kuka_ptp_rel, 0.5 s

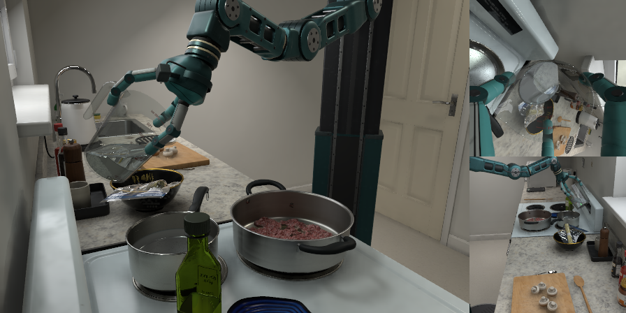R joints 23 65 42 1 -78 88, 682 -360 1198, 11 -73 -67, -57 -60 56, 110, tips 0 -65 153, 54 31 153, -54 31 153. Torso joints 832. Camera 1253 7 1312, -92 -30 -26, -31 95 0

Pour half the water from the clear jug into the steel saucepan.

PTP_REL {A1 -0.03, A2 -0.09, A3 -0.95, A4 -0.02, A5 1.03, A6 0.02}
GRIP(95.4)
SET_torso({t1 -16.9})
